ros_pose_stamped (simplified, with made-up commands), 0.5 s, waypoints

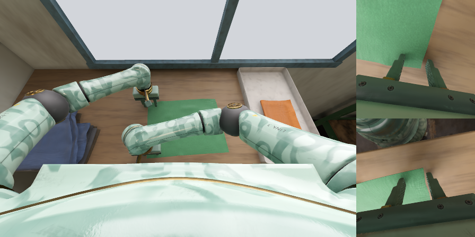R 235 121 795, 0 0 -100, -7 100 0, 45. L 486 145 794, -1 0 -100, -7 100 0, 45. Base. Head 0 64. Camera 117 0 1385, 44 0 -90, 0 -100 0
right_pose: {position: {x: 0.2350, y: 0.1208, z: 0.7945}, orientation: {x: -0.033, y: 0.999, z: -0.001, w: 0.000}}
right_gripper: {position: 0.0454}
left_pose: {position: {x: 0.4860, y: 0.1448, z: 0.7941}, orientation: {x: 0.033, y: -0.999, z: 0.000, w: 0.003}}
left_gripper: {position: 0.0453}
base: {forward: 0.0000, left: 0.0000, turn_left: 0.000}
head: {pan: -0.001, tilt: 1.118}

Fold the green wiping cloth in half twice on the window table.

right_pose: {position: {x: 0.2354, y: 0.1210, z: 0.7910}, orientation: {x: -0.034, y: 0.999, z: 0.001, w: 0.001}}
left_pose: {position: {x: 0.4853, y: 0.1446, z: 0.7901}, orientation: {x: 0.033, y: -0.999, z: -0.003, w: 0.002}}
